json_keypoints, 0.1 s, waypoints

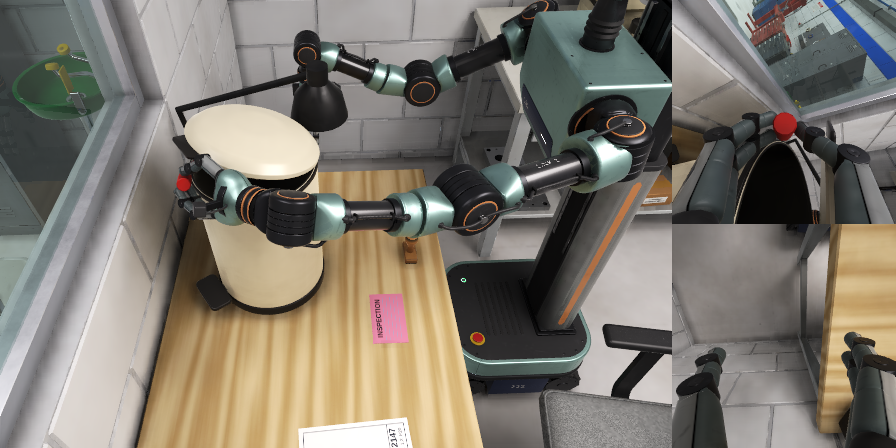R 657 -237 102, 0 0 -100, 0 100 0, 126, tips 0 -75 146, 12 74 147, -12 74 147. L 853 316 394, 79 -57 -20, -12 -46 88, 17, tips 0 19 145, 12 -15 146, -12 -16 147. Camera 605 971 985, 0 -68 -73, -100 3 -2
{"right": {"points": [657.3, -236.7, 222.4, 657.0, -310.1, 102.6, 657.0, -164.0, 102.2], "thumb": [0.0, -74.9, 145.6], "index": [11.5, 73.6, 146.7], "middle": [-11.5, 73.6, 146.7]}, "left": {"points": [758.0, 385.1, 417.9, 851.0, 307.4, 410.6, 855.5, 324.7, 377.9], "thumb": [0.0, 18.8, 145.4], "index": [11.5, -15.4, 146.5], "middle": [-11.5, -15.6, 146.7]}}

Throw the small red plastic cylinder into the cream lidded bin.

{"right": {"points": [656.9, -236.7, 222.8, 656.8, -309.9, 102.8, 656.8, -163.8, 102.7]}, "left": {"points": [749.2, 375.6, 461.9, 840.8, 299.6, 443.2, 845.3, 312.7, 425.2], "thumb": [0.0, 13.3, 143.1], "index": [11.5, -11.3, 144.7], "middle": [-11.5, -11.4, 144.7]}}
